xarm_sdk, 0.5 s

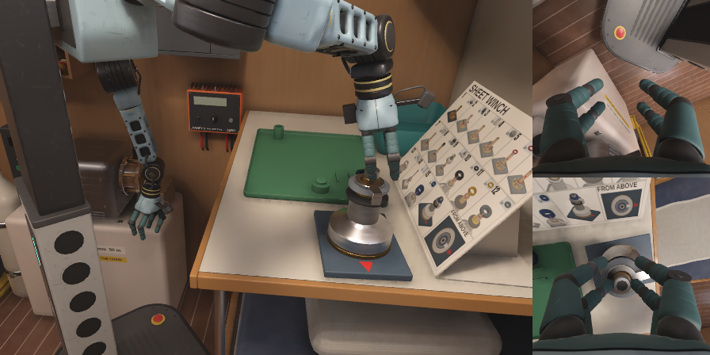R 349 -501 1057, 18 -21 -96, -75 -66 1, 35, tips 19 -25 131, 19 25 131, -19 21 131, -19 -19 131. L 159 202 575, -20 2 -98, -90 -40 17, 46, tips 19 31 131, 19 -31 131, -19 -31 131, -19 31 131. Base. Camera -208 -857 1358, 56 68 -47, 79 -61 5
right.set_servo_cartesian([349.3, -500.6, 1057.0, 179.5, -15.8, -48.4])
right.set_gripper_position(263)
right.move_thumb(18.6, -25.3, 131.1)
right.move_index(18.6, 25.4, 131.0)
right.move_middle(-18.6, 20.9, 131.2)
right.move_ring(-18.6, -18.8, 130.7)
left.set_servo_cartesian([159.0, 201.6, 574.8, 169.9, 5.7, -67.2])
left.set_gripper_position(353)
left.move_thumb(18.6, 31.2, 131.3)
left.move_index(18.6, -31.3, 131.0)
left.move_middle(-18.6, -31.3, 131.0)
left.move_ring(-18.6, 31.2, 131.0)
base.move(0.0, 0.0, 0.0)

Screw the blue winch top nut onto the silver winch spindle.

right.set_servo_cartesian([365.5, -486.8, 1082.8, 179.6, -15.0, -48.2])
right.set_gripper_position(333)
right.move_thumb(18.6, -30.4, 131.1)
right.move_index(18.6, 30.5, 131.0)
right.move_middle(-18.6, 30.9, 131.2)
right.move_ring(-18.6, -30.1, 130.8)
left.set_servo_cartesian([158.9, 201.5, 574.8, 169.9, 5.7, -67.2])
left.set_gripper_position(354)
left.move_thumb(18.6, 31.4, 131.3)
left.move_index(18.6, -30.9, 131.6)
left.move_middle(-18.6, -30.9, 131.6)
left.move_ring(-18.6, 31.6, 131.6)
